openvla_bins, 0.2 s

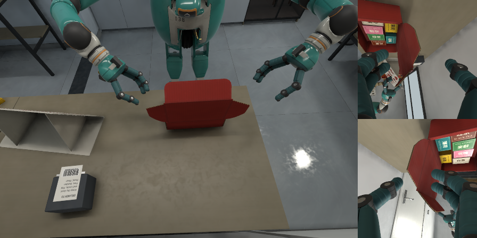R -132 -83 589, 65 65 40, 33 -71 62, 44, tips 0 -31 145, 12 29 147, -12 30 146. L 290 -105 565, -61 66 43, 30 70 -65, 88, tips 0 53 145, 12 -52 147, -12 -52 147. Base. Camera 1491, -4 -51 -86

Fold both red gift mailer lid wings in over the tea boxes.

128 128 128 128 128 128 89 128 128 128 128 128 128 128 128 128 126 124 126 128 130 135 178 128 128 128 128 128 128 128 128 128 128 128 128
